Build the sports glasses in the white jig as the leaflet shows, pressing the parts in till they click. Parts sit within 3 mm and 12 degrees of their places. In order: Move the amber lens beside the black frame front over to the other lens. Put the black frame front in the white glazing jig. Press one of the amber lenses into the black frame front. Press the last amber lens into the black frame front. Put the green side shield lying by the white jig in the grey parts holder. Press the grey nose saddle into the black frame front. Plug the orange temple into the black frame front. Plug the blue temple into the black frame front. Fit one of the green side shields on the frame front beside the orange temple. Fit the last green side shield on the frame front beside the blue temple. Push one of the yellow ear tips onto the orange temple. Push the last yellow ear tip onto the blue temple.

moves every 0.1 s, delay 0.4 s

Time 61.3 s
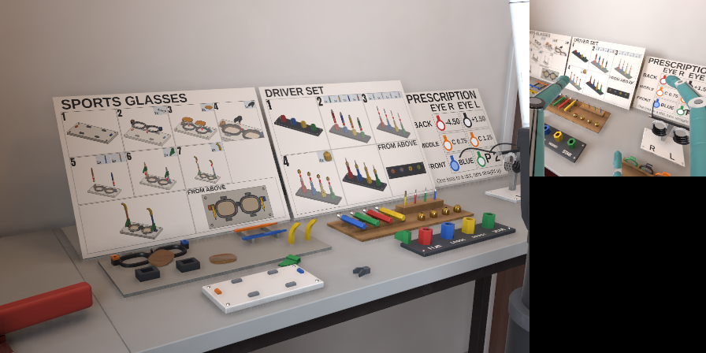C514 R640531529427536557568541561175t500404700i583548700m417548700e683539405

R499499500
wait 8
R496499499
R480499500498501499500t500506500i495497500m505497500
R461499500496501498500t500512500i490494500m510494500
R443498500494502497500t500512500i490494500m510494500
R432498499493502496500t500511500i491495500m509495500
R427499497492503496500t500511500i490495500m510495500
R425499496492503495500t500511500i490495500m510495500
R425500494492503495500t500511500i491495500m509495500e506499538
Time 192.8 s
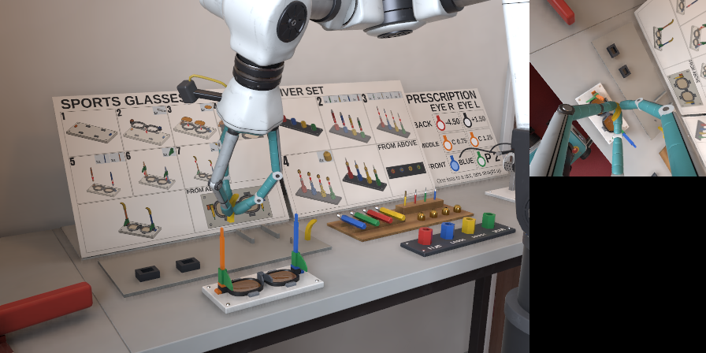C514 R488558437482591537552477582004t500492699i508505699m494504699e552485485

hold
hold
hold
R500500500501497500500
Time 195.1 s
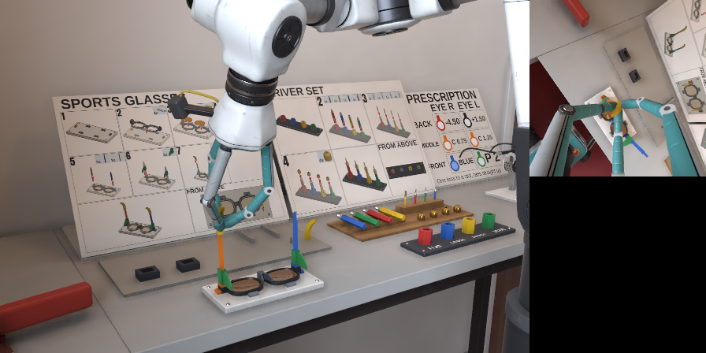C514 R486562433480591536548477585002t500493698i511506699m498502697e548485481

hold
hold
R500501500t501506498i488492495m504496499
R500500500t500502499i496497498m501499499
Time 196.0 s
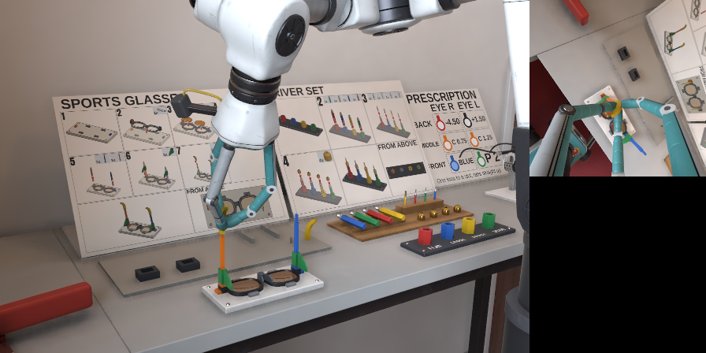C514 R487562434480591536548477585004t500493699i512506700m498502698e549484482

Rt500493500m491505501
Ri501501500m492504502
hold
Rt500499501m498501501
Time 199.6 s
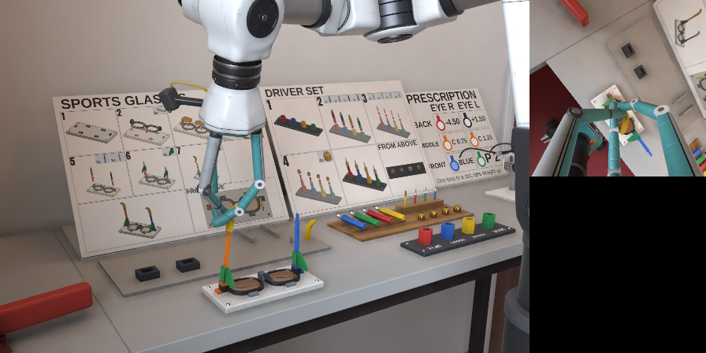C514 R485561434488597523553486584003t500511693i502499697m503490694e552487485

Rm510502497
Rt500499501i484493493
Rt500499501
hold
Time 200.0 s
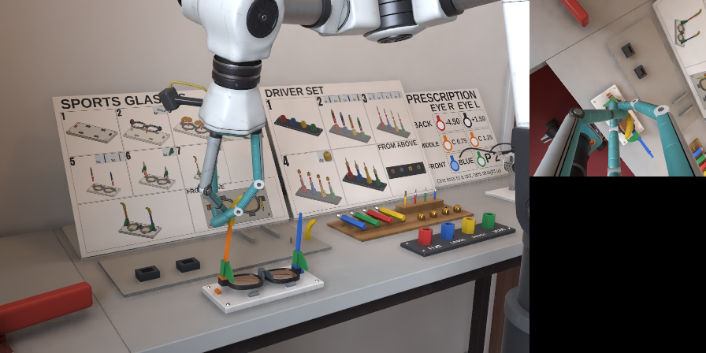C514 R485561434488597523553486584006t500513693i503499698m504489694e552487485

Rt500499501i484493493m509503497
hold
Ri484493493
Rm509503498
Ri484493493
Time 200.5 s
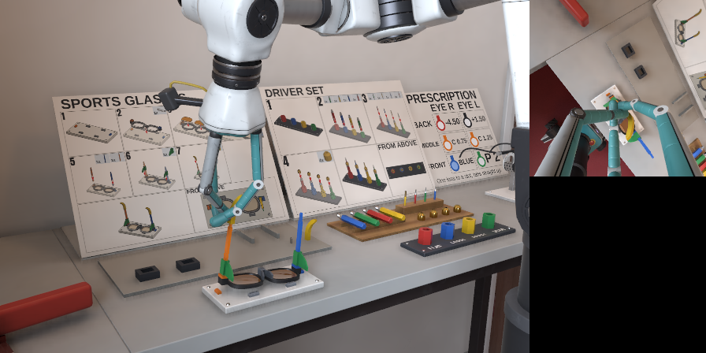C514 R485561434488597523553486584007t500514692i503499698m505489694e552487485

hold
Rt500499501m509503497
Ri483493492
hold
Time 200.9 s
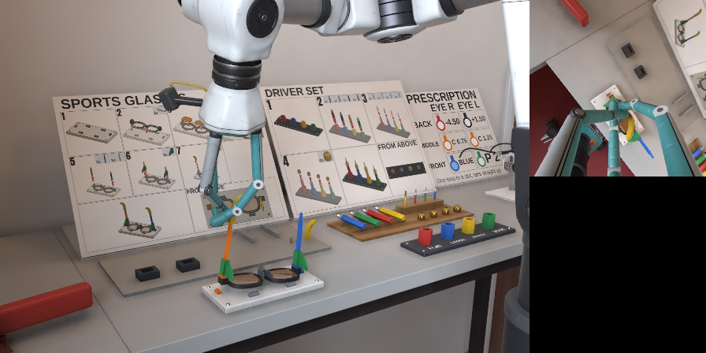C514 R485561434488597523553486584007t500514692i503499698m506489693e552487485

Rm509503498
Rt500499501
hold
hold
hold
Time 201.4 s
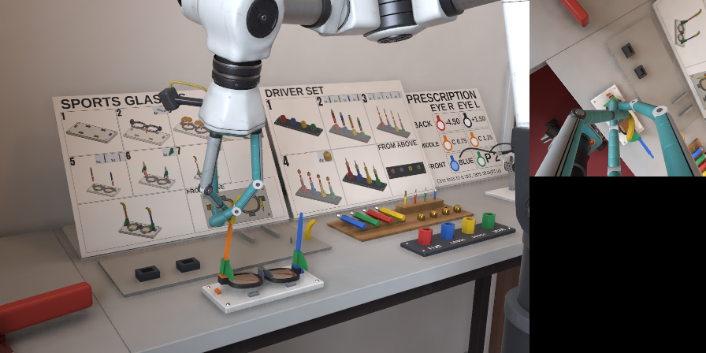C514 R485561434488597523553486584008t500515692i502499698m507488693e552487485

Rt500499502i484493493
Rm508503498
Ri485493493m508503498
hold
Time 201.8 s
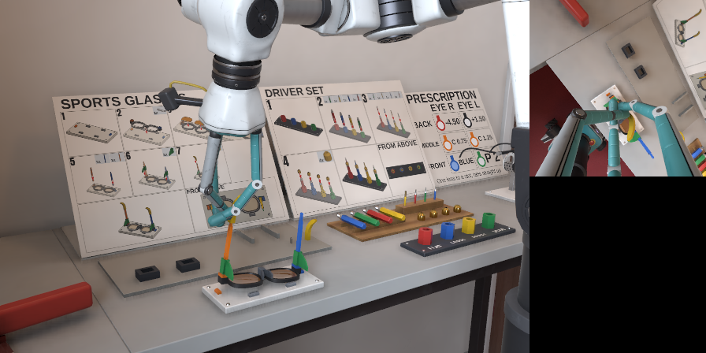C514 R485561434488596523553486584009t500516692i501499698m508487693e552487485

hold
hold
hold
hold
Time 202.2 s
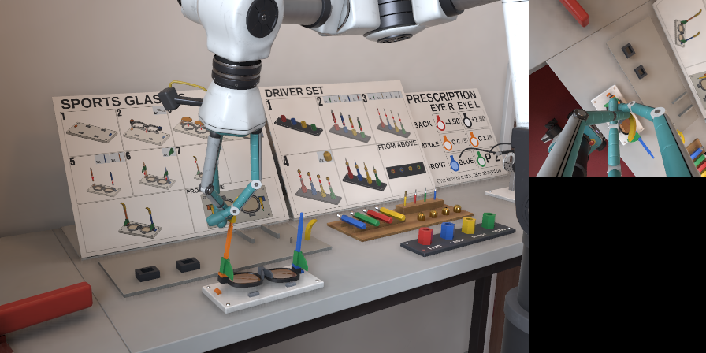C514 R485561434488596523553486584012t500517692i498498697m509487693e552487485

hold
hold
hold
hold
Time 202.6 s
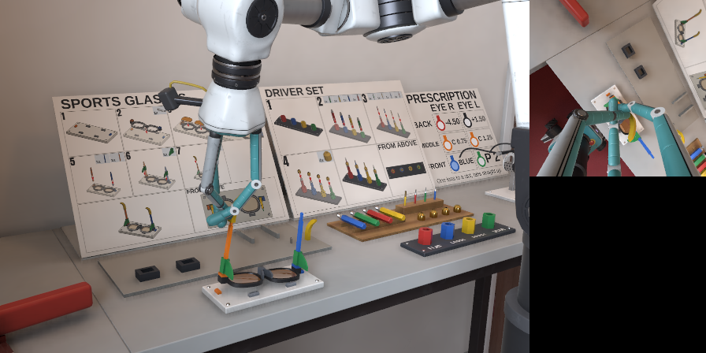C514 R485561434488596523553486584012t500517692i498498697m509487693e552487485

hold
hold
hold
hold
hold
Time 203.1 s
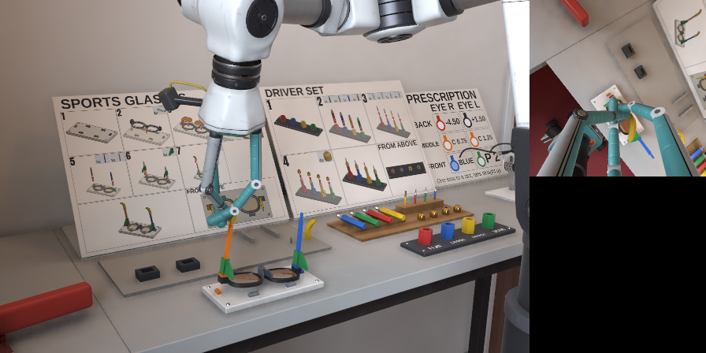C514 R485561434488596523553486584012t500517692i498498697m509487693e552487485

hold
hold
hold
hold
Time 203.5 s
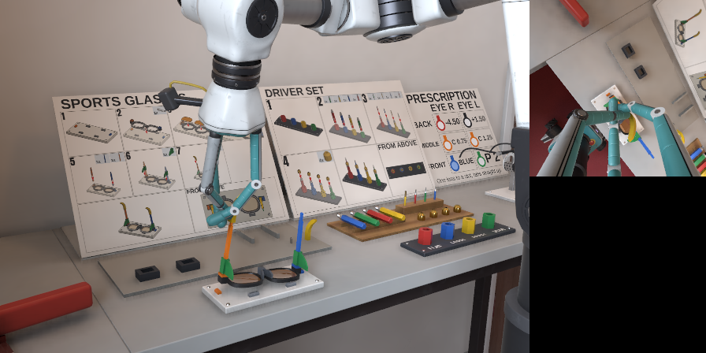C514 R485561434488596523553486584012t500517692i498498697m509487693e552487485

hold
hold
hold
hold
hold
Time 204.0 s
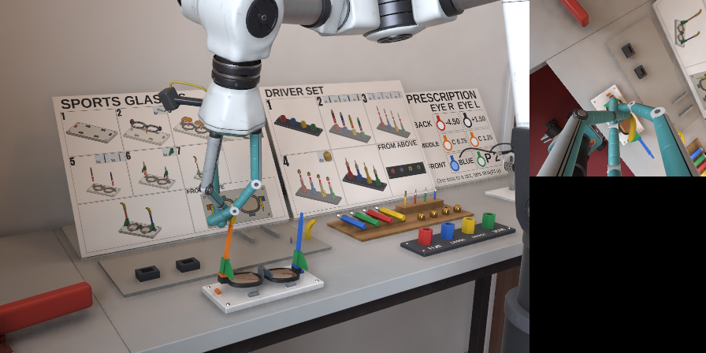C514 R485561434488596523553486584012t500517692i498498697m509487693e552487485

hold
hold
hold
hold
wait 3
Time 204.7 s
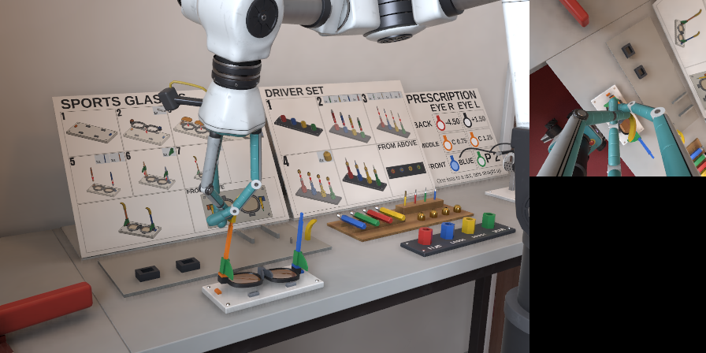C514 R485561434488596523553486584012t500517692i498498697m509487693e552487485

hold
hold
hold
hold
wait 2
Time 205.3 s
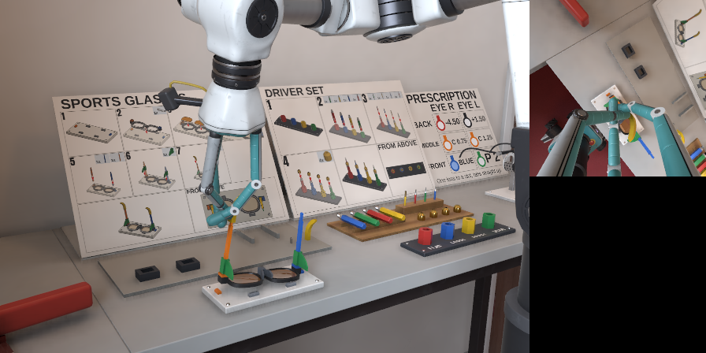C514 R485561434488596523553486584012t500517692i498498697m509487693e552487485

hold
hold
hold
hold
hold
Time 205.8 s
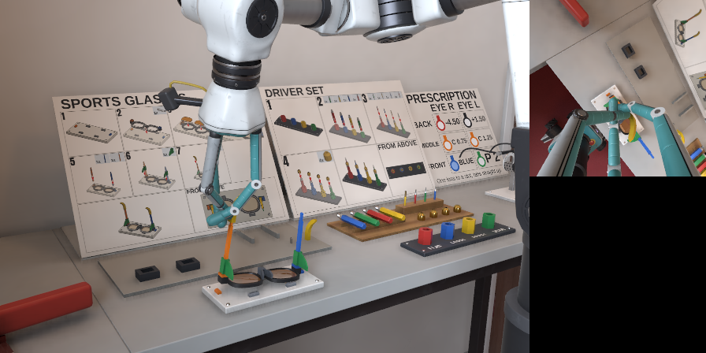C514 R485561434488596523553486584012t500517692i498498697m509487693e552487485

hold
hold
hold
hold
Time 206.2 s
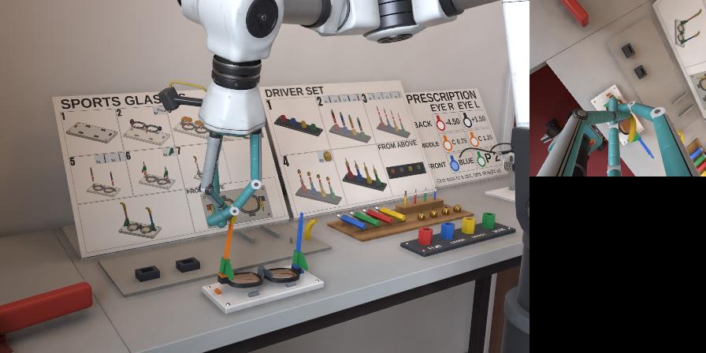C514 R485561434488596523553486584012t500517692i498498697m509487693e552487485

hold
hold
hold
hold
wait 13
